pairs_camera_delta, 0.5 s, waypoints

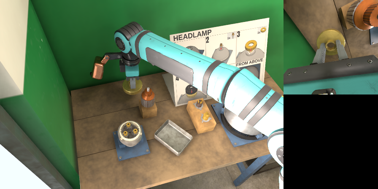R -36 -50 931, 1 61 79, 7 79 -61, 30. Camera 813, -1 -61 -80

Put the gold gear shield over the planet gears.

position x=-39 y=+74 z=-115 grip=-30
